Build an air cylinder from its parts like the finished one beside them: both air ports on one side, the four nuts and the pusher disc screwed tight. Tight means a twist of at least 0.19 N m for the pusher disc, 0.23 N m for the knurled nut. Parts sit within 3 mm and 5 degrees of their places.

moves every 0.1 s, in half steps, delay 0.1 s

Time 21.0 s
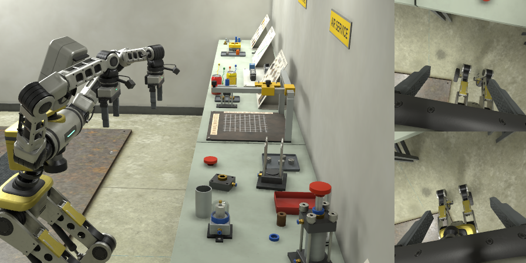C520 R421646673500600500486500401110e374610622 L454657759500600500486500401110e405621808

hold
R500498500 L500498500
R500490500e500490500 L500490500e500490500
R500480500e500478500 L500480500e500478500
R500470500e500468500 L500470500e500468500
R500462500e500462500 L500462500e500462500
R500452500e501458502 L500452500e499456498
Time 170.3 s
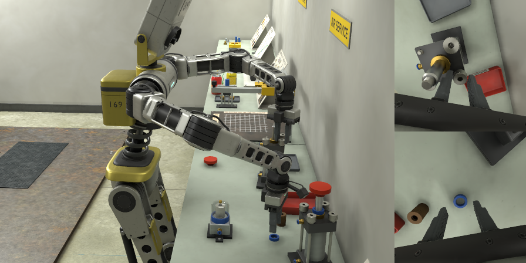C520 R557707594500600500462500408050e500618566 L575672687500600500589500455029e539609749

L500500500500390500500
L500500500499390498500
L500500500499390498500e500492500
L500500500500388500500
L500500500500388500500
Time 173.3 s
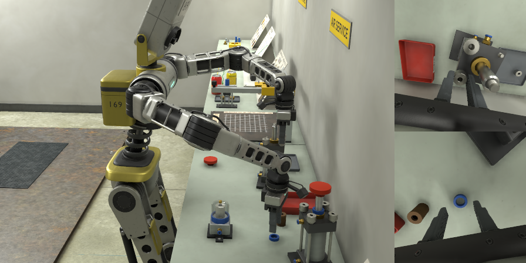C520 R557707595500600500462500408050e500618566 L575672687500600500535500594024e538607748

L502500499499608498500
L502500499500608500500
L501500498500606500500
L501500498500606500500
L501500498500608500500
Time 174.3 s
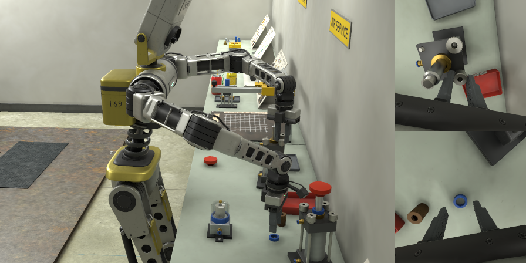C520 R557707595500600500461500408050e500618566 L575672687500600500570500429024e539609749

L500500500500608500500
L500500500500608500500
L500500500500602500500
L500502500500590500500
L500502500500560500500
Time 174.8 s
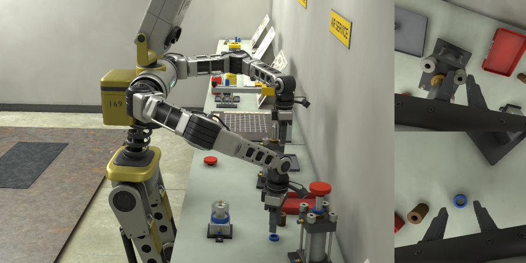C520 R557707595500600500462500408050e500618566 L575672687500600500482500402024e539611749

L500500500500534500500
L500500500500516500500
hold
hold
L500500500500536500500
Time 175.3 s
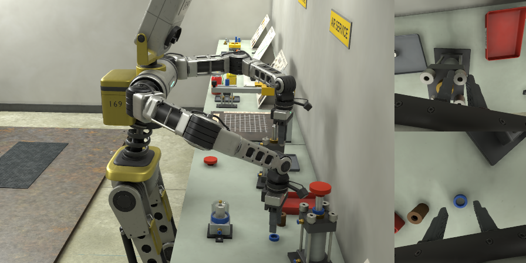C520 R557707594500600500462500408050e500618566 L575672687500600500460500408024e539611749

L500500500500566500500
L500500500500556500500
L500500500500532500500
L500500500500516500500
hold
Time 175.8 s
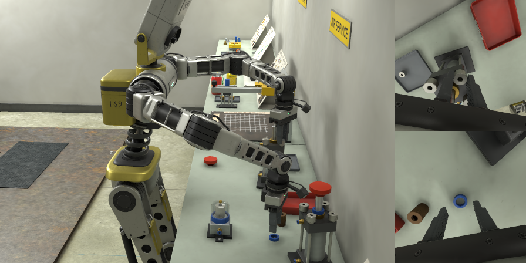C520 R557707594500600500462500408050e500618566 L575672687500600500429500430024e539611749

hold
L500500500500502500510
L500500500500502500505
L500498500
L500486500
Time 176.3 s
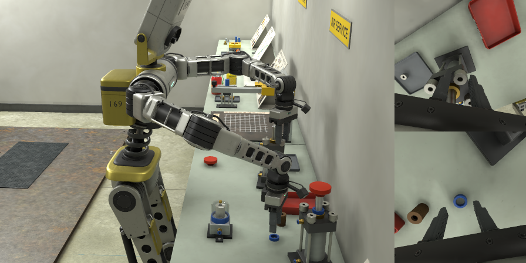C520 R557707594500600500462500408050e500618566 L575672687500600500428500431029e539611749

L500470500e499474498
L500440500e498462499
L501420504500494500500
L516444521500470500500
L532484541500446500503
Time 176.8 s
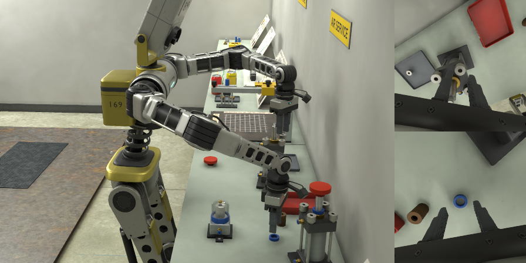C520 R557707594500600500462500408050e500618566 L576658688500600499431500428029e538604750

L544524556500428500500
L548546564500418500504
L546558564500414500500
L544560565500414500500
L535562567500416500500
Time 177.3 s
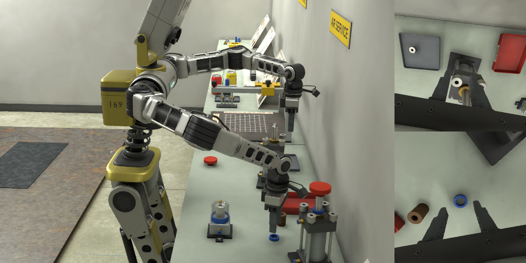C520 R557707595500600500462500408050e500618566 L587667703500600500496500400034e537609755

L526562572500416500504
L516562574500416500500
L510562576502414499500
L502562578502414499500
L495562580500416500504
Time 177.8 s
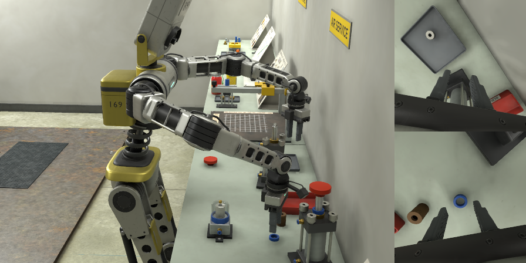C520 R557707594500600500462500408050e500618566 L593684723500600500569500428038e534617764

L489562582499416498500e477518546
L484562581499418498500
L484554571500428500500
L486544557500442500500
L491526538500462500500
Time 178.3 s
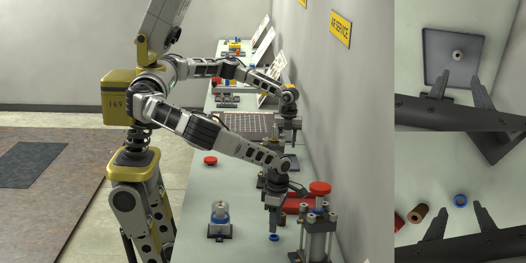C520 R557707595500600500462500408050e500618566 L589700744500600500600500492042e528622775

L495514520500480500500
L498506507500492500500
hold
hold
hold
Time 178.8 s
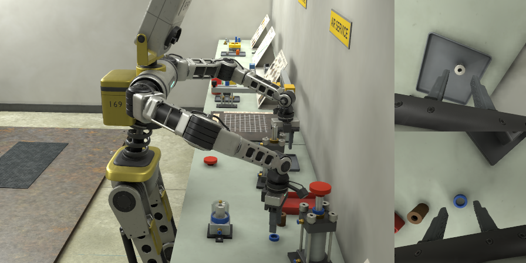C520 R557707595500600500462500408050e500618566 L588703748500600500600500506042e527623776

L499510498
L499522498500500500496
L500538500
L500544500
L500534500
L500518500
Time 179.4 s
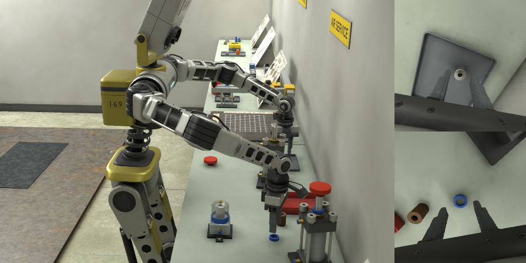C520 R557707595500600500462500408050e500618566 L588711748500600500600500506038e528628774

L499510498
L500504500500500500462
hold
hold
hold
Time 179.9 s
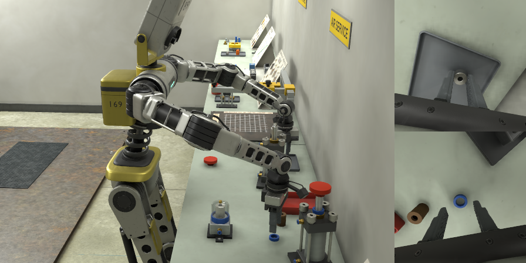C520 R557707595500600500462500408050e500618566 L588713748500600500600500506024e528629773

L500498500500498500500
L502486499500488500500
L499470498500474500500
L493446488500450500500
L485426475500428500500
L479416462500416500500
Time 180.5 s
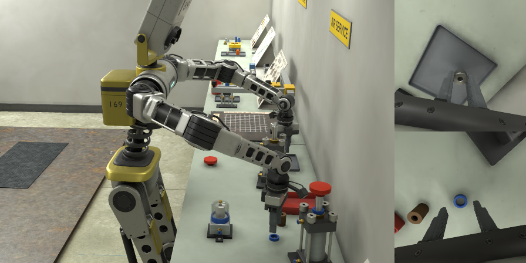C520 R557707595500600500462500408050e500618566 L587702745500600500591500541024e527623777

L472418451500410500500e499456511
L468420444501408502500e501456504
L466420443501408502500
L465422439500408500500
L465422439500406500500
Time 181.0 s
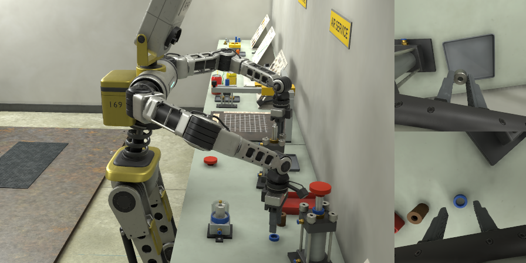C520 R557707595500600500462500408050e500618566 L578680730501600500530500596024e526612778

L465422439498406501500
L465422439499408502500
L464424437501408502500e510458477
L465426439501408502500e511456472
L468432442500408500500e509460473
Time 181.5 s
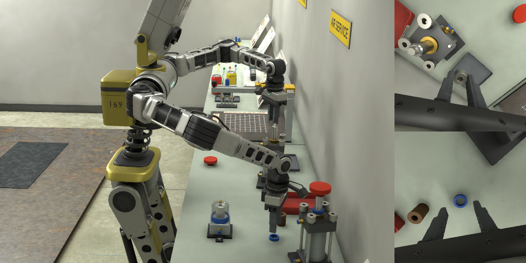C520 R557707594500600500461500408050e500618566 L569659714500600500446500584024e528602773

L471446448500408500500e509468473
L477484461500412500500e508480477
L487524476498416501500
L495556489498424501500
L499568498500432500500
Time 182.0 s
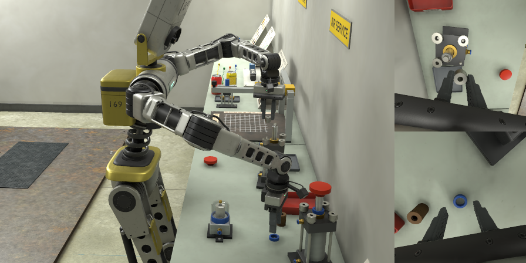C520 R557707594500600500462500408050e500618566 L564659705500600500402500521024e530599769

L500554500500452500500
L500530500500472500500
L498512501500488500500
hold
hold
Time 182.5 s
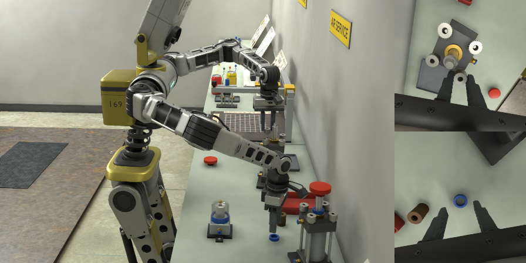C520 R557707595500600500462500408050e500618566 L563667705500600500400500496024e531602768

hold
L502508501
L502514501
L500516500
L498514501
L498512501
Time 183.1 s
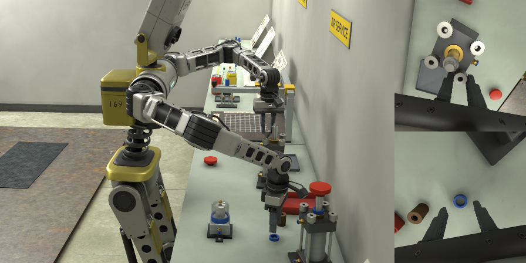C520 R557707594500600500462500408050e500618566 L564670705500600500400500496024e531603768

L500508500500508500500
L502504499500546500500
L502506499500588500500
L502506499500608500500
L502506499500612500500e500502500
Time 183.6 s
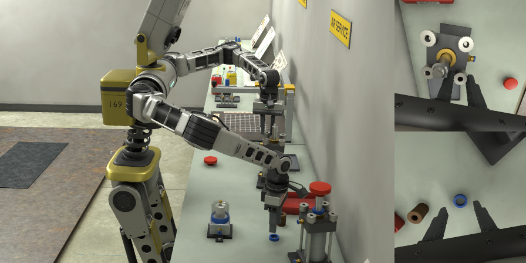C520 R557707595500600500462500408050e500618566 L564671705500600500412500548024e531605768

L502506499500612500500
L502506499500612500500
L502506499500612500500
L502506499500612500500
L502506499500612500500
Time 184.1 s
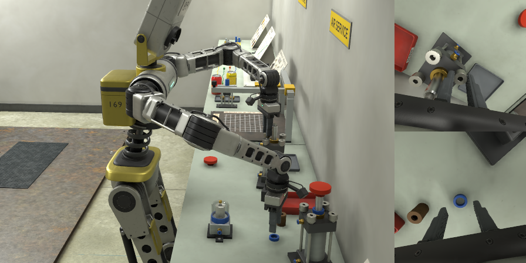C520 R557707595500600500462500408050e500618566 L564671705500600500496500600024e531606769

L500506500500612500500e500500500
L500506500500612500500
L500506500500612500500
L500506500500612500500
L500506500500614500500
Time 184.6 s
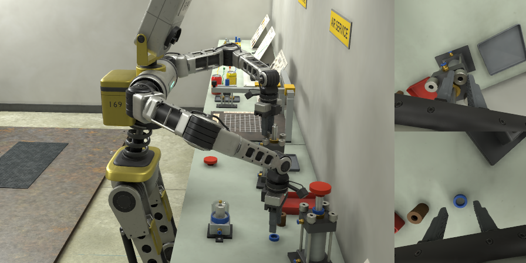C520 R557707594500600500461500408050e500618566 L564671705500600500584500554024e531607769

L500506500500614500500
L500506500500612500500e501500498
L500506500500612500500
L500506500500612500500
L500506500500612500500
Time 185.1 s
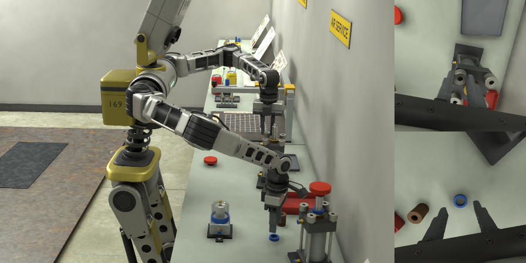C520 R557707594500600500461500408050e500618566 L564671705500600500589500455024e531607769

L500506500500612500500
L500506500500614500500
L500506500500614500500
L500506500500612500500e500498500
L500506500500612500500
